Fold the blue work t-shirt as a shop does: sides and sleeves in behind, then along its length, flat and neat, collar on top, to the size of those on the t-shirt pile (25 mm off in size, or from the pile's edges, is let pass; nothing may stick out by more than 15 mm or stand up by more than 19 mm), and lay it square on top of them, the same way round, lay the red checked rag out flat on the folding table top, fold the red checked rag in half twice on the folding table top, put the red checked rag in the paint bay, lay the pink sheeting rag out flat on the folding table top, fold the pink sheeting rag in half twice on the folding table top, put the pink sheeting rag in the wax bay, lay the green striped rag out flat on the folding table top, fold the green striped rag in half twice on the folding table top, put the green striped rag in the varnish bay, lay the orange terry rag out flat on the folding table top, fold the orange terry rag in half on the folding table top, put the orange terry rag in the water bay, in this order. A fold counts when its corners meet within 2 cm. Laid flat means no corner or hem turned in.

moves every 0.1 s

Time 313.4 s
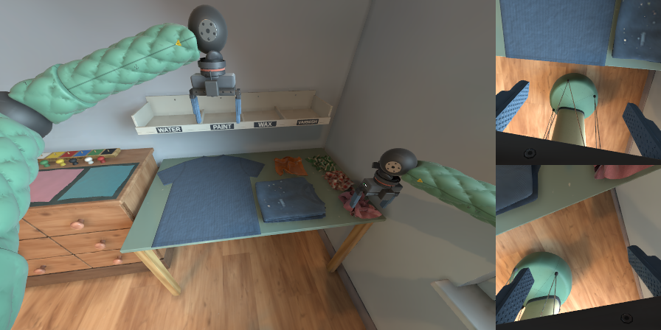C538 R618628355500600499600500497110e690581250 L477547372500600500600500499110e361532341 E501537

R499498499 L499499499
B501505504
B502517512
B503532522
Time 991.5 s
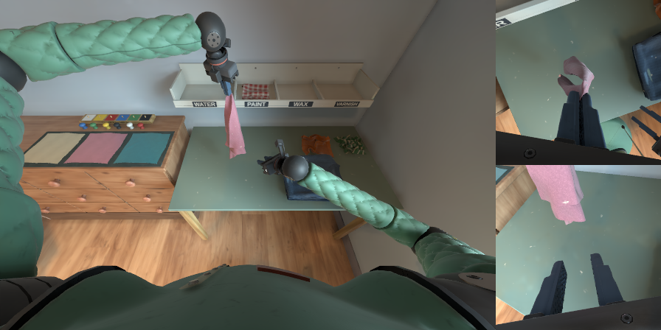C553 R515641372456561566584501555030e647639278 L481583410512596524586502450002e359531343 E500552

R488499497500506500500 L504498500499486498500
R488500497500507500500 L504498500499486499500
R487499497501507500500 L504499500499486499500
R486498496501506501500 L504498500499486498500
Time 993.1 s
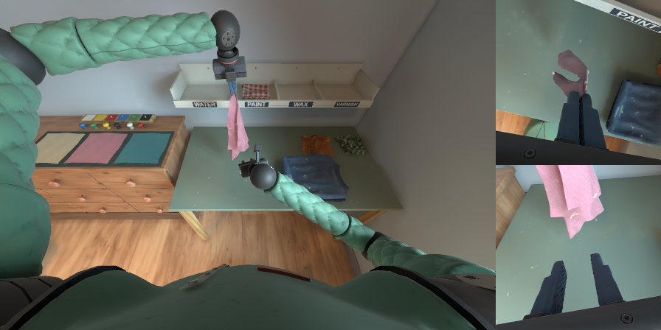C553 R499642370475560576595501530030e618659280 L486583412504597523600494508002e368529348 E500552

hold
L501498498
R501499499
L501498498
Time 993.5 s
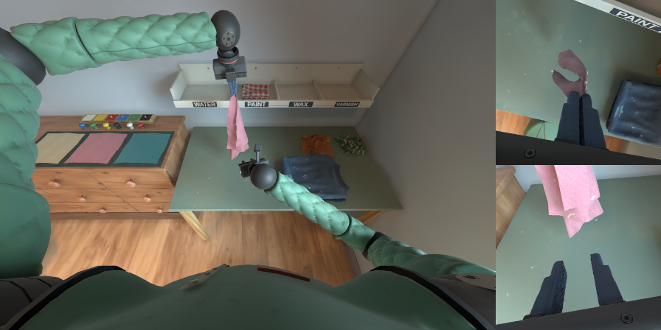C553 R499642371475560576595501530030e618659280 L486583411504597523600494508002e368529348 E500552

hold
hold
hold
hold
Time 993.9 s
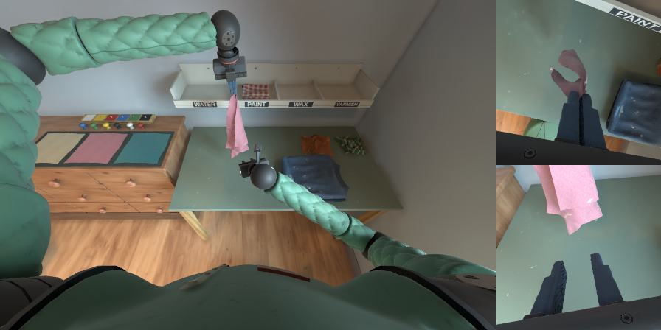C553 R499642371475560576595501530030e618659280 L486583411504597523600494508002e368529348 E500552

hold
hold
hold
hold
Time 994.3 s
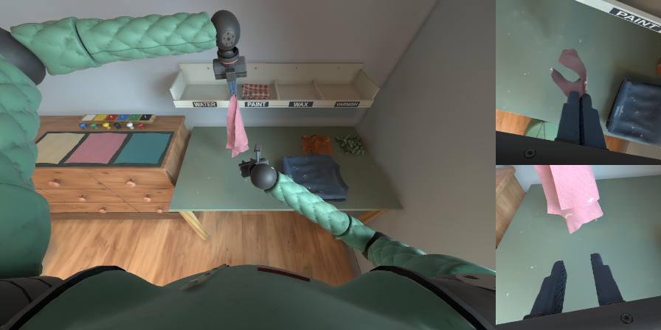C553 R499642371475560576595501530030e618659280 L486583411504597523600494508002e368529348 E500552

hold
hold
hold
hold
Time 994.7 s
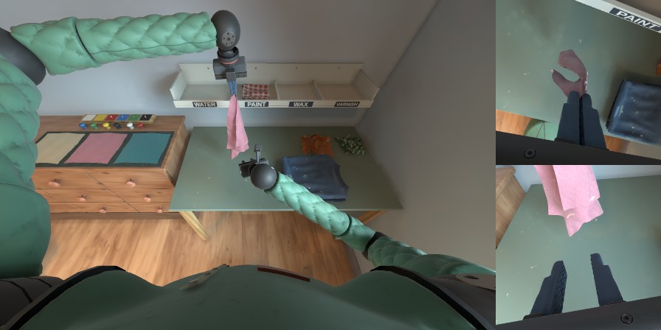C553 R499642371475560576595501530030e618659280 L486583411504597523600494508002e368529348 E500552

hold
hold
hold
hold
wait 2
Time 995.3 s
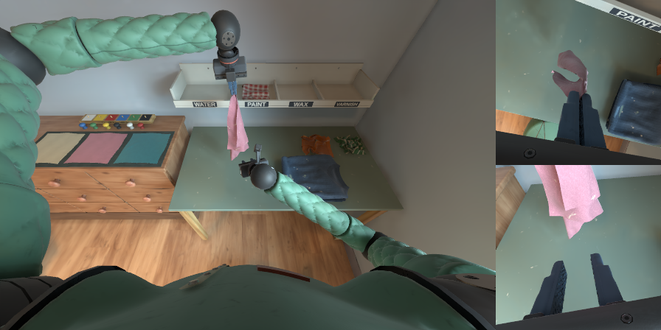C553 R499642371475560576595501530030e618659280 L486583411504597523600494508002e368529348 E500552

hold
hold
hold
hold
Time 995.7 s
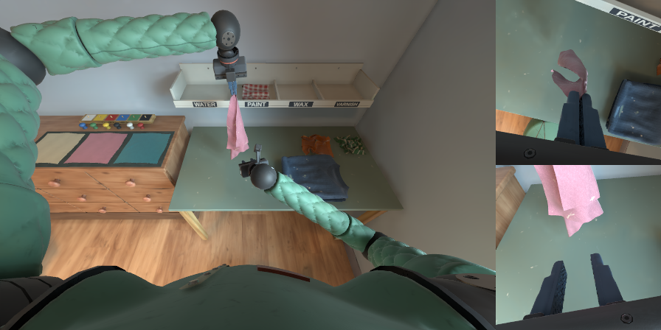C553 R499642371475560576595501530030e618659280 L486583411504597523600494508002e368529348 E500552

hold
hold
hold
hold
hold
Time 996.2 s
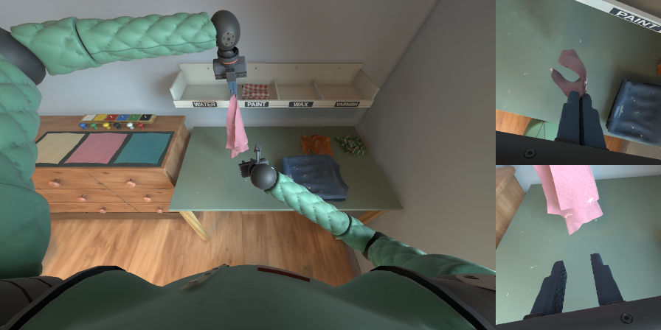C553 R499642371475560576595501530030e618659280 L486583411504597523600494508002e368529348 E500552

L501498498500499500500
L501498498500497499500
L500498498500494498500
L500499499500490498500
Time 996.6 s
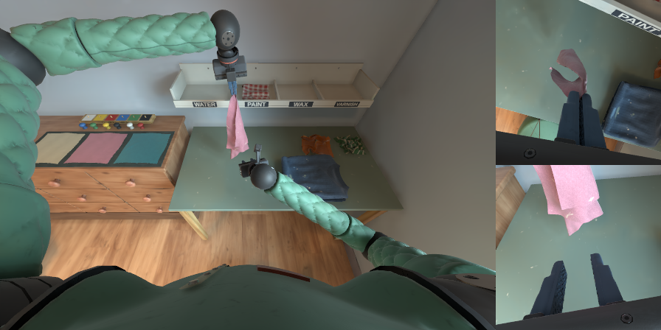C553 R499642371475560576595501530030e618659280 L486583411504597523599492515002e368530348 E500552

L500499499500487497500
L501499498500486497500
L501498498500486496500e503502502
L501498499499487496500
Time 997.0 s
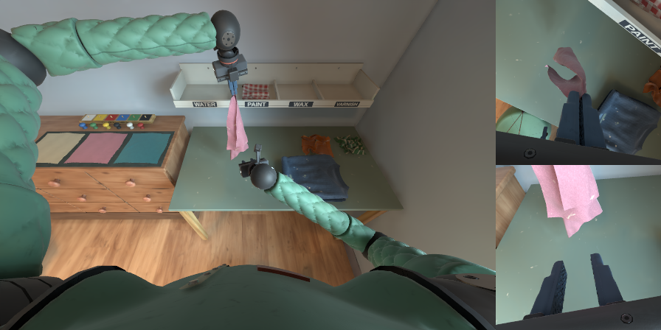C553 R499642371475560576595501530030e618659280 L486583411504597524593488535002e368530348 E500552

L500498499499486497500
L501499499500486497500
L501499499500486497500
L500499498499486497500
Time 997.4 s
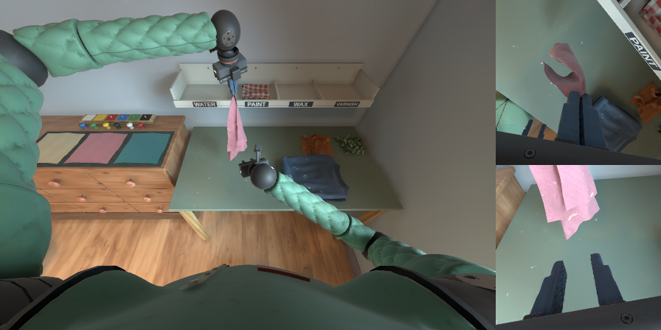C553 R499642371475560576595501530030e618659280 L486583411504597523583484554002e368531348 E500552

L500498498499486496500
L500498499500486496500e503502502
L500499499500487497500
L501499498500486497500
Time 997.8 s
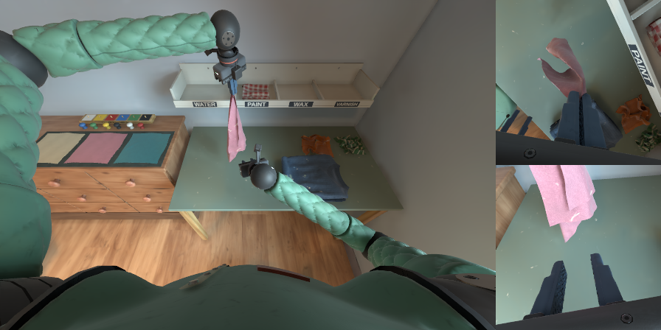C553 R499642371475560576595501530030e618659280 L486583411504597523569480570002e368531348 E500552

L501499498500486497500
L501498499500487496500
L501498499499486496500
L501498499499486497500
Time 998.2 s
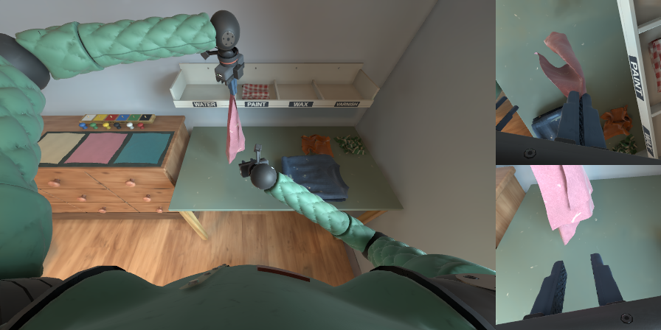C553 R499642371475560576595501530030e618659280 L486583411504597523551478583002e368532348 E500552

L501498499500486497500e505500503
L500498498500487497500
L500498498500487496500
L500499498499486496500
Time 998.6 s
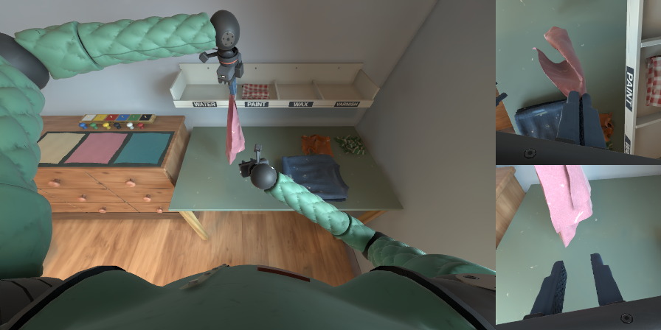C553 R499642371475560576595501530030e618659280 L486583411505597524532476592002e368532348 E500552

L500499498499486497500
L501498499500489498500
L501498499500493498500
L501499498500496499500
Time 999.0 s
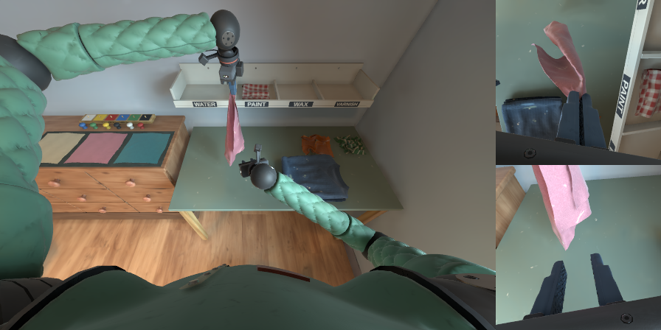C553 R499642371475560576595501530030e618659280 L486583411505597524517476596002e368533349 E500552

L500499498
hold
hold
hold
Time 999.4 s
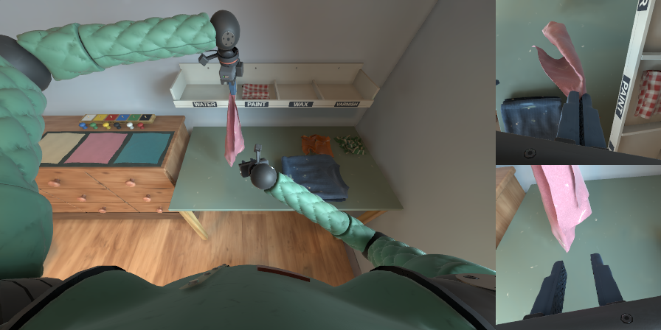C553 R499642371475560576595501530030e618659280 L486583411504597524517476596002e368533349 E500552

hold
hold
hold
hold
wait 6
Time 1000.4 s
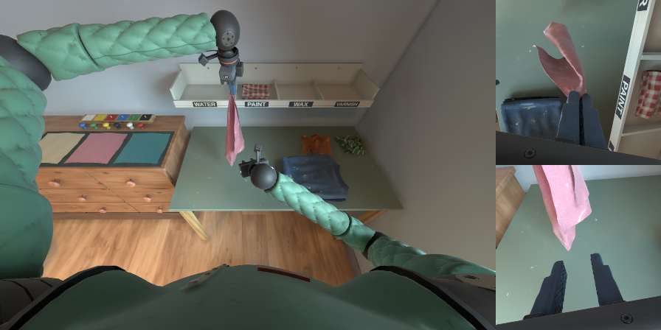C553 R499642371475560576595501530030e618659280 L486583411504597524517476596002e368533349 E500552

hold
hold
hold
hold
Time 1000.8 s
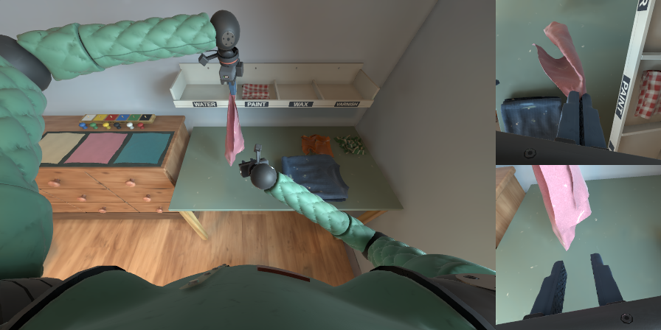C553 R499642371475560576595501530030e618659280 L486583411504597524517476596002e368533349 E500552

hold
hold
hold
hold
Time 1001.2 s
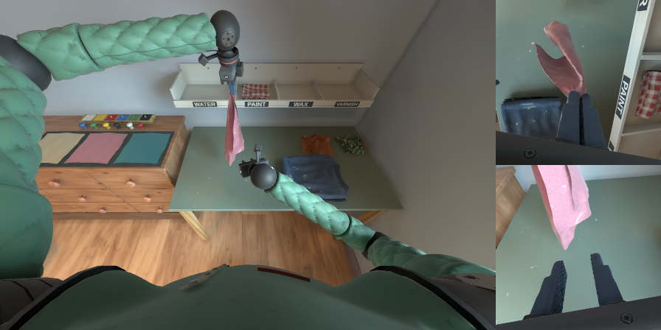C553 R499642371475560576595501530030e618659280 L486583411504597524517476596002e368533349 E500552

hold
hold
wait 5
L501498499499500502500
L501498498498500503500
